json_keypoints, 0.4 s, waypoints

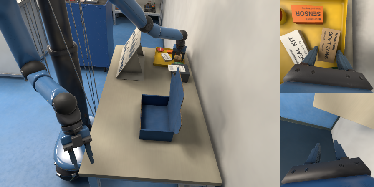R 664 -127 1032, 57 -2 -82, 3 100 0, 44. L 94 802 904, -17 20 -97, 76 65 0, 62. Base. Camera 1038 -158 1677, -62 41 -67, 51 86 6
{"right": {"points": [594.9, -125.0, 1130.6, 662.7, -158.9, 1032.3, 664.7, -95.2, 1032.4]}, "left": {"points": [113.9, 778.4, 1020.4, 125.0, 829.0, 904.7, 63.1, 775.5, 904.3]}, "base": [0.0, 0.0, 0.000]}

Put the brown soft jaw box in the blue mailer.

{"right": {"points": [594.9, -124.9, 1130.7, 662.7, -158.8, 1032.3, 664.7, -95.1, 1032.4]}, "left": {"points": [114.2, 778.7, 1020.2, 105.5, 812.2, 904.4, 83.0, 792.7, 904.2]}, "base": [0.0, 0.1, 0.000]}
